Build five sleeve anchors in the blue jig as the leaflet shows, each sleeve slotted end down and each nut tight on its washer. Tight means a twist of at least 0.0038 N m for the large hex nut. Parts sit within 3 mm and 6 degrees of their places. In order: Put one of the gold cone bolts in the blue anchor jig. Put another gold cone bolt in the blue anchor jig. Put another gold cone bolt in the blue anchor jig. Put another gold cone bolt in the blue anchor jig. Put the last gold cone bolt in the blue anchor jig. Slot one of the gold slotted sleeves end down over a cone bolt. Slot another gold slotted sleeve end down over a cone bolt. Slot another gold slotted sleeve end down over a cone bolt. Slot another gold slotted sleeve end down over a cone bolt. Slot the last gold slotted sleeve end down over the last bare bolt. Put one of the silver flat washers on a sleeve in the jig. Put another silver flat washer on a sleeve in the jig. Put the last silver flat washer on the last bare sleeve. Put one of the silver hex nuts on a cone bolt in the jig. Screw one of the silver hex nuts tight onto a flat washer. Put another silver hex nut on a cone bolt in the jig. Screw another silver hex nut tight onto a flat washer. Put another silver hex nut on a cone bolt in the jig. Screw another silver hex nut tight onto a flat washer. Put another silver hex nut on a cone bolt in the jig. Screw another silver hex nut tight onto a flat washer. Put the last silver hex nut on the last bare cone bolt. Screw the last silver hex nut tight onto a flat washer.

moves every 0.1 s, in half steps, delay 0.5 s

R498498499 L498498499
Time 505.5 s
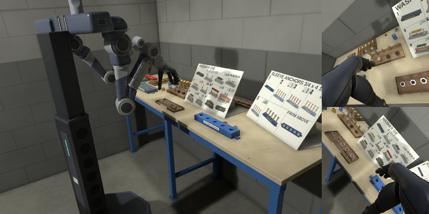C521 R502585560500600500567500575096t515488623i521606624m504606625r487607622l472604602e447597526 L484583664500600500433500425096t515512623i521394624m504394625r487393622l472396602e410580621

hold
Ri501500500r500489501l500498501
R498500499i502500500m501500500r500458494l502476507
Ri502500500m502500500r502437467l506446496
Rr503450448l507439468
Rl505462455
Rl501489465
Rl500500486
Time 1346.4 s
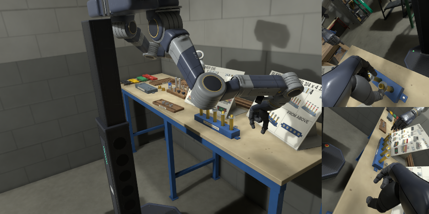C521 R592612465500600500465500594023t516520624i515573625m507543574r490541566l479539560e532555422 L548609574500600500499500600022t516479624i515427625m506457574r490460565l479461559e482545622

L467498543502468500500
L467500543502468500500
L469506542500468500500
L468510540500468500500e444504490
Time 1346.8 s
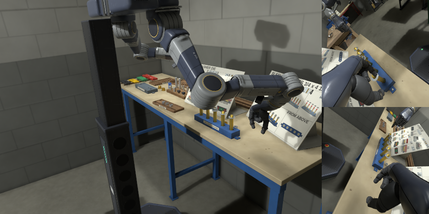C521 R592612465500600500465500594023t516520624i515573625m507543574r490541566l479539560e532555422 L541609584500600500474500597022t516479624i515427625m506457574r490460565l479461559e466546627

L470516538500468500500
L472520537500468500500
L472522537500468500500
L472524537500468500500
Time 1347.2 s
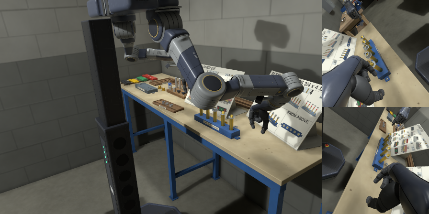C521 R592612465500600500465500594023t516520624i515573625m507543574r490541566l479539560e532555422 L534609595500600500448500585022t516479624i515427625m506457574r490460565l479461559e447547627

L474524537500466500500e458508479
L472524537502466500500
L472526537502468500500
L472526537500468500500
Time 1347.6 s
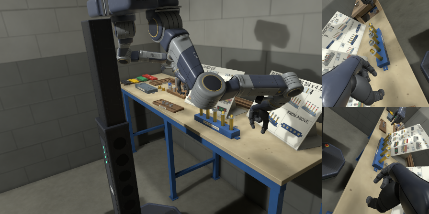C521 R592612465500600500465501594023t516520624i515573625m507543574r490541566l479539560e532554422 L528613603500600500430500572022t516479624i515427625m506457574r490460565l479461559e438549624

L472526537500468500500
L471526535500468500500
L471526535500470500500e477506479
L473526535502474500500i500499500
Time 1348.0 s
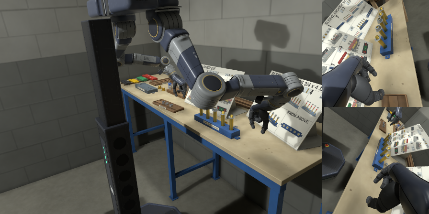C521 R592612465500600500465500594023t516520624i515573625m507543574r490541566l479539560e532554422 L522620612500600500413500549022t516479624i515427625m506457574r490460565l479461559e426552618

L474526537502478500500
L473528535500482500500t500501500i500499500
L475528533500486500500
L476528528500492500500t500502500i500499500
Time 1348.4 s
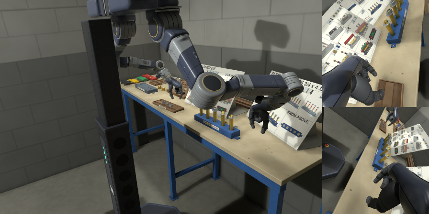C521 R592612465500600500465501594023t516520624i515573625m507543574r490541566l479539560e532554422 L517625620500600500404500529022t516479624i515427625m506457574r490460565l479461559e421554613

L481524523500496500500
L484518520500496500500
L489512515
L492508508
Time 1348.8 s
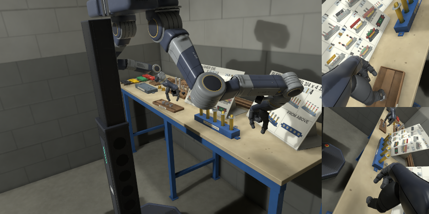C521 R592612465500600500465501594023t516520624i515573625m507543574r490541566l479539560e532555422 L511631628500600500401500513023t515480624i515426625m506456574r490460565l479461559e417555608

hold
hold
hold
hold
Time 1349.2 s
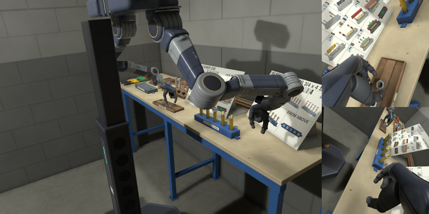C521 R592612465500600500465501594023t516520624i515573625m507543574r490541566l479539560e532555422 L508636633500600500400500509025t515481624i515425625m506456574r490460565l479461559e417557607

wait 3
L500502500
L500506500t500499500
L500510500t499500500
L500512500500498500500t500499500
L500512500t500495500i500505500m500500499
L500512500t500499500i500501500m500500501
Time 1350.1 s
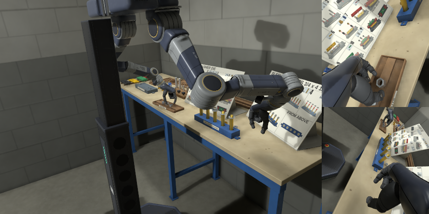C521 R592612465500600500465501594023t516520624i515573625m507543574r490541566l479539560e532555422 L507637633500600500400500509025t515481624i515425625m506456574r490460565l479461559e418557606

L500510500t500494499i500506499m500500499
L498506499t500502500i500498500m500500501
L498502499
L498502500
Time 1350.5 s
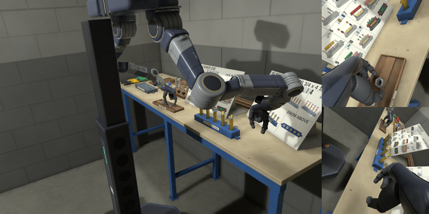C521 R592612465500600500465501594023t516520624i515573625m507543574r490541566l479539560e532555422 L508639634500600500400500508025t515481624i515425625m506456574r490460565l479461559e419558606

hold
hold
hold
Lt500496500i500504500
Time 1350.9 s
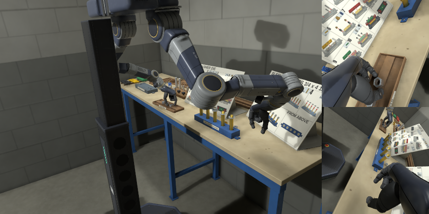C521 R592612465500600500465501594023t516520624i515573625m507543574r490541566l479539560e532555422 L508641634500600500400500508019t515477624i515429625m506457574r490460565l479461559e420559605

hold
Lt500496500
Lt500497500i500504500
Lt500497500
Lt500497500i500504500
Lt500497500i500504500
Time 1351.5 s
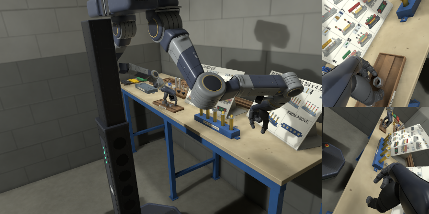C521 R592612465500600500465501594023t516520624i515573625m507543574r490541566l479539560e532555422 L508642634500600500400500508022t515479624i515427625m506457575r490460565l479461559e420560605

Lt500497500i500504500
Lt499497500i499499500
Lt499496500
Lt499500500i500502500
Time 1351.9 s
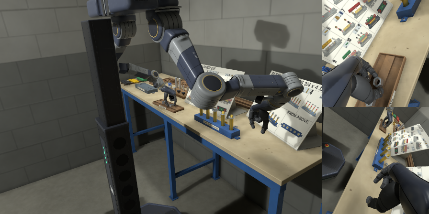C521 R592612465500600500465501594023t516520624i515573625m507543574r490541566l479539560e532555422 L508642634500600500400500508014t515474624i516433625m506457575r490460565l479461559e420560605

Lt501497499i501507499m500500498r500500499l500500499
Lt501494498i501511498m500500497r500500497l500500497
Lt501492498m500500497l501500497
Lt501492498m500500497r500500497
Lm500500497r500500497l501499498
Lm500500497l500500498
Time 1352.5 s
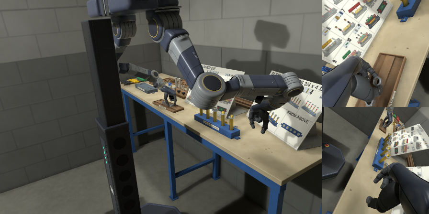C521 R592612465500600500465501594023t516520624i515573625m507543574r490541566l479539560e532555422 L508642634500600500400500508010t515470624i515433626m506456575r490460565l479461559e420560605

Lt500492498m500500497r500500497l500500498
Lm500500497l500500498
Lm500500497r500499497l500499498
hold
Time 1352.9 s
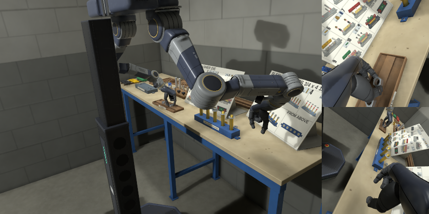C521 R592612465500600500465501594023t516520624i515573625m507543574r490541566l479539560e532555422 L508642634500600500400500508009t515470624i515436626m507456571r490460562l479461556e420560605

L498498499m500500497l500499498
Lr499499499
L498496499
L500492500m500499499r499499499l500499499
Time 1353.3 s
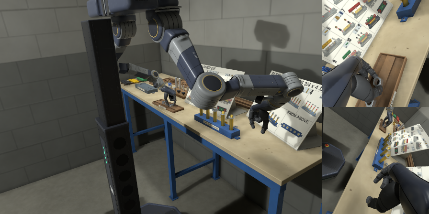C521 R592612465500600500465501594023t516520624i515573625m507543574r490541566l479539560e532555422 L508642634500600500400500508009t515470624i515436626m507456567r490460559l479460554e420560605

L500488500e496490509
L500484498t501495499i501506498r500499500l500500501
L498482499t501496499i501504499m500500502r500500502l500501502
L498484500m500501503l500501503
